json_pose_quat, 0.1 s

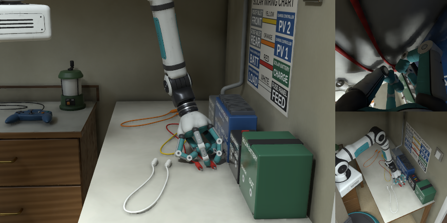R 556 -184 5, 7 -57 -82, 10 -81 58, 41, tips 0 28 100, 26 -8 108, 16 23 146, -17 23 146, -25 -8 109. Base. Camera -28 -1052 456, 45 85 -28, 89 -46 0
{"arm": {"position": [0.556, -0.184, 0.005], "rotation": [0.303, 0.951, 0.058, 0.019], "gripper": 0.041, "thumb": [0.000, 0.028, 0.100], "index": [0.026, -0.008, 0.108], "middle": [0.016, 0.023, 0.146], "ring": [-0.017, 0.023, 0.146], "little": [-0.025, -0.008, 0.109]}, "base": [0.000, 0.000, 0.000]}

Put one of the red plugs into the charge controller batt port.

{"arm": {"gripper": 0.030, "middle": [0.011, 0.016, 0.147], "ring": [-0.012, 0.017, 0.147]}}
